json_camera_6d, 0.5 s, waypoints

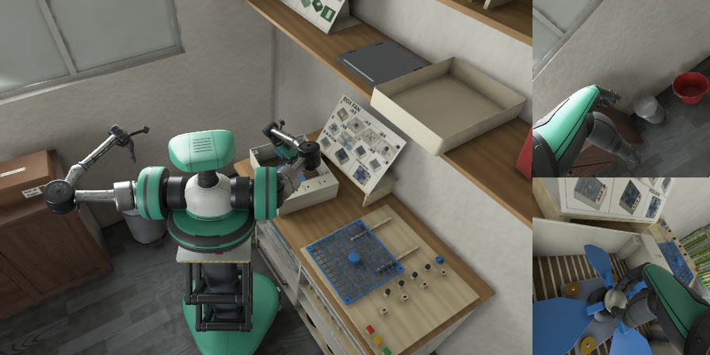R 121 -78 1942, -1 67 74, 90 33 -29, 26, tips 14 26 124, 24 67 125, 5 68 125, -9 40 60, -21 40 55. L -606 -114 1687, 0 67 75, 42 68 -61, 96, tips 15 12 123, 21 -106 124, 4 -106 125, -13 -107 122, -28 -104 102. Base. Camera 2271, -1 -67 -74
{"right": {"position": [0.121, -0.078, 1.942], "rotation": [0.434, -0.666, 0.606, 0.901, 0.326, -0.286], "gripper": 0.026, "thumb": [0.014, 0.026, 0.124], "index": [0.024, 0.067, 0.125], "middle": [0.005, 0.068, 0.125], "ring": [-0.009, 0.040, 0.060], "little": [-0.021, 0.040, 0.055]}, "left": {"position": [-0.606, -0.114, 1.687], "rotation": [0.909, -0.313, 0.277, 0.417, 0.676, -0.607], "gripper": 0.096, "thumb": [0.015, 0.012, 0.123], "index": [0.021, -0.106, 0.124], "middle": [0.004, -0.106, 0.125], "ring": [-0.013, -0.107, 0.122], "little": [-0.028, -0.104, 0.102]}, "base": [0.000, 0.000, 0.000]}

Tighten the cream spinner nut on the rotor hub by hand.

{"right": {"position": [0.122, -0.084, 1.934], "rotation": [0.113, -0.740, 0.663, 0.994, 0.089, -0.070], "gripper": 0.037, "thumb": [0.014, 0.020, 0.124], "index": [0.024, 0.073, 0.125], "middle": [0.005, 0.073, 0.125], "ring": [-0.009, 0.040, 0.063], "little": [-0.021, 0.040, 0.058]}, "left": {"position": [-0.606, -0.114, 1.687], "rotation": [0.909, -0.312, 0.276, 0.417, 0.677, -0.607], "gripper": 0.096, "thumb": [0.015, 0.012, 0.123], "index": [0.021, -0.106, 0.124], "middle": [0.004, -0.106, 0.125], "ring": [-0.013, -0.107, 0.122], "little": [-0.028, -0.104, 0.102]}, "base": [0.000, 0.000, 0.000]}
